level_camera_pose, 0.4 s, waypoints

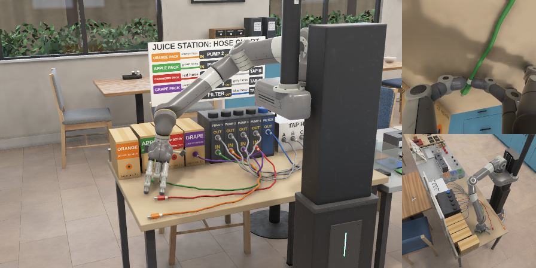R -199 699 1659, -17 98 -5, 2 -5 -100, 8, tips 0 -18 157, 30 113 166, 0 13 159, -30 99 174. Base. Camera 1508, -1 29 96, 100 2 0
R450675665483598495502495400008t500500500i500500500m500500500r500500500 B500500500

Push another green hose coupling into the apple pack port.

R451669667481598499486497401000t500508497i500487508m500485493r500491504
